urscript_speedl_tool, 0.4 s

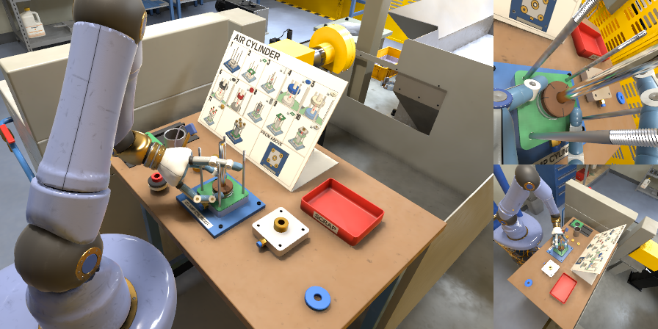R -43 573 621, 90 44 -7, 6 -27 -96, 87, tips 0 -49 147, 71 41 147, -20 12 147. Base. Camera 646, 2 64 77, 100 -3 0

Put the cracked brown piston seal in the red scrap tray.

speedl(in_tool([0.000, 0.000, 0.000, 0.00, 0.00, 0.00]), a=5)
rq_move(108)
set_thumb([0.000, 0.004, -0.001])
set_index([0.000, 0.000, 0.000])
set_middle([0.005, -0.002, -0.001])
set_base([0.000, 0.000, 0.000])
